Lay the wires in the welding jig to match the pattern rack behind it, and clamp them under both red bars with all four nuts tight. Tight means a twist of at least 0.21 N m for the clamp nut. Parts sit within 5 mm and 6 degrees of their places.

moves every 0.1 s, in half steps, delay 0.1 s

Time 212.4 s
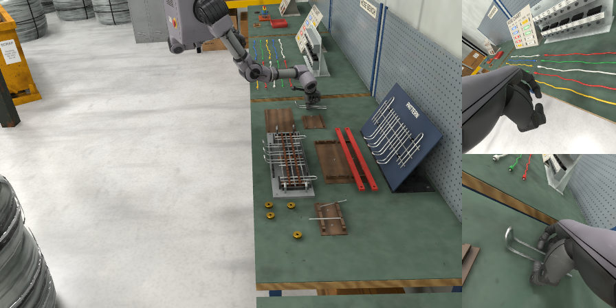C531 R594738748501600500539500592012t516526608i522564610m505543574r489540566l473538560e514663704 L503690871500600500439500421002t515466608i522441609m505457574r489460566l473462560e411659827

Rt500503500i500499500
Rt500501499i500498499r500500499l500500499
R500502500t501503499i500496498m500500497r500500497l500500497
hold
Rt500504499i499495498m500500497r500500497
Rm500500497r500500497l500500498
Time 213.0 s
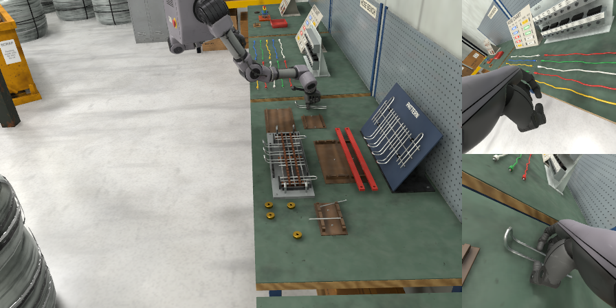C531 R594738748501600500539500592011t516527608i522562609m505543571r489540563l473538557e514663704 L503690871500600500439500421002t515466608i522441609m505457574r489460566l473462560e411659827

Rm500500497l500500498
Rm500500497r500500497l500500498
R500500500t501505499i500494498m500500497r500500497l500500498
R500490500t501507498i500493497m500500497r500501498l500501498
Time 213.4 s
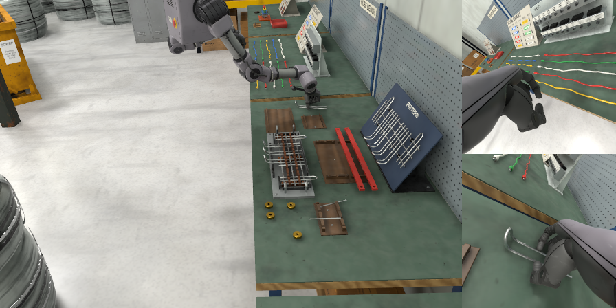C531 R594738748501600500539500592011t515527608i522562609m505543568r489540560l473538555e514663704 L503690871500600500439500421002t515466608i522441609m505457574r489460566l473462560e411659827

R500478500t501508498i500492497m500501498
R500462500t501509497i499491496r500501499
R500446500t501510496m500501499r500501499l500501499
R500424500t501511496i499490496
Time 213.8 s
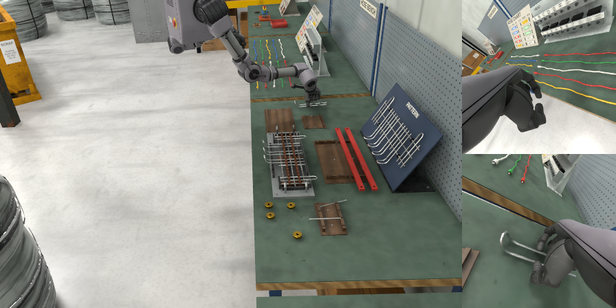C531 R594732748501600500539500592012t515527609i522562610m505544565r488541558l473539553e511664703 L503690871500600500439500421002t515466608i522441609m505457574r489460566l473462560e411659827

R500414500
R500420500t502512495i499489494m500500498r500501499l500501499
R501438501
R501462501
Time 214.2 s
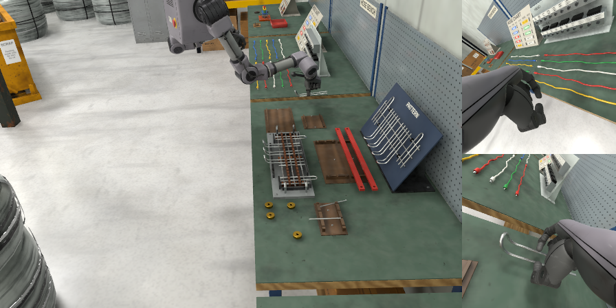C531 R594715748501600500539500592012t514527609i522561610m505545564r488543557l472540552e509665704 L503690871500600500439500421002t515466608i522441609m505457574r489460566l473462560e411659827

hold
hold
hold
hold
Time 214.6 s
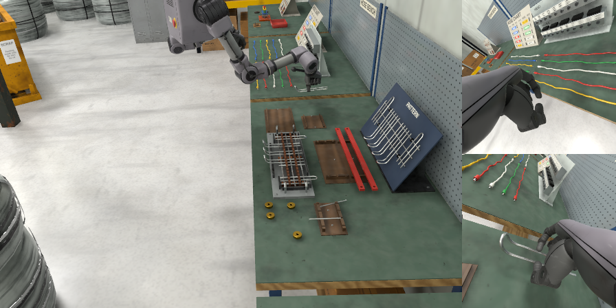C531 R594713748501600500539500592012t514527609i522561610m505545563r488543557l472540552e509665704 L503690871500600500439500421002t515466608i522441609m505457574r489460566l473462560e411659827

hold
B499498495
B494493482
B487487465
B481482449
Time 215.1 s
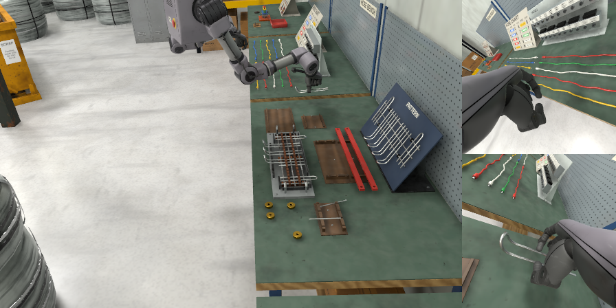C531 R593712738501600500544500590012t514527609i522561610m505545563r488543557l472540552e507665698 L509689865500600500435500424002t515466608i522441609m505457574r489460566l473462560e415659825

B479479440
B478479438
B480481445
B484485456
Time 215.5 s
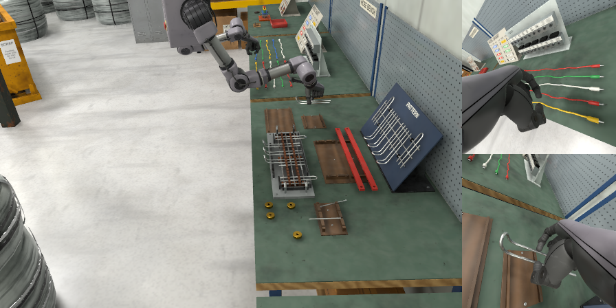C531 R587713700501600500559500581012t514527609i522561610m505545563r488543557l472540552e495665676 L526690840500600500423500437002t515466608i522441609m505457574r489460566l473462560e427660818

B491491473
hold
hold
hold
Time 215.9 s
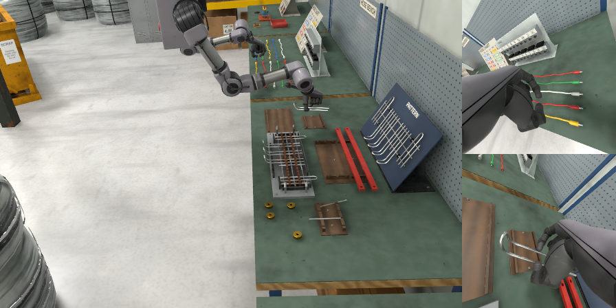C531 R584713690501600500563500578012t514527609i522561610m505545563r488543557l472540552e491665671 L530690833500600500420500441002t515466608i522441609m505457574r489460566l473462560e430660816

hold
hold
hold
R491500481500498500500
